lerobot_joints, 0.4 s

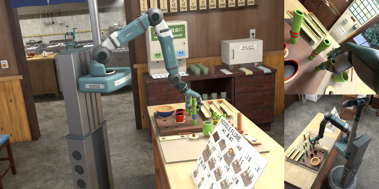R joints -31 54 117 -28 0, 481 275 144, 0 0 -100, 85 52 0, 16, tips 14 32 124, 23 63 125, 6 63 125. Torso joints 861. Base. Camera 880 -1406 736, -38 88 -27, 92 37 -8
{"j1.pos": -31.4, "j2.pos": 53.7, "j3.pos": 117.2, "j4.pos": -28.0, "j5.pos": -0.2, "grip.pos": 17, "thumb_x.pos": 14.0, "thumb_y.pos": 31.7, "thumb_z.pos": 123.9, "index_x.pos": 23.5, "index_y.pos": 62.6, "index_z.pos": 125.0, "middle_x.pos": 5.8, "middle_y.pos": 62.8, "middle_z.pos": 125.1, "t1.pos": 861.2, "forward.pos": 0.0, "left.pos": 0.0, "turn_left.pos": 0.0}

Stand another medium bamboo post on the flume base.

{"j1.pos": -31.5, "j2.pos": 56.6, "j3.pos": 117.1, "j4.pos": -32.2, "j5.pos": -0.3, "grip.pos": 1, "thumb_x.pos": 14.4, "thumb_y.pos": 41.0, "thumb_z.pos": 121.1, "index_x.pos": 22.7, "index_y.pos": 57.8, "index_z.pos": 123.9, "middle_x.pos": 5.7, "middle_y.pos": 58.1, "middle_z.pos": 123.4, "t1.pos": 861.3, "forward.pos": 0.0, "left.pos": 0.0, "turn_left.pos": 0.0}
